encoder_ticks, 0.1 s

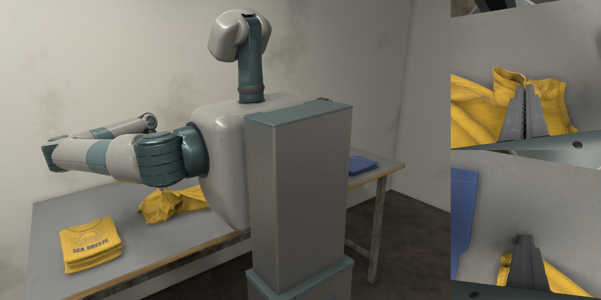R joints 70 37 -96 136 -114 89 -80, 385 -137 12, 0 0 -100, 1 100 0, 0. L joints 83 31 -86 100 104 -99 70, 510 129 133, -38 0 -93, 1 100 0, 2. Torso joints 701. Base. Camera -577 422 665, 83 -44 -34, -49 -87 -8
2849,2471,953,3596,748,3061,1142,0,2987,2399,1074,3187,3237,917,2847,2,701,0,0,2048

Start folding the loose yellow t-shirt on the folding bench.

2852,2471,955,3597,754,3062,1143,1,2988,2399,1074,3187,3236,917,2848,0,701,0,0,2048
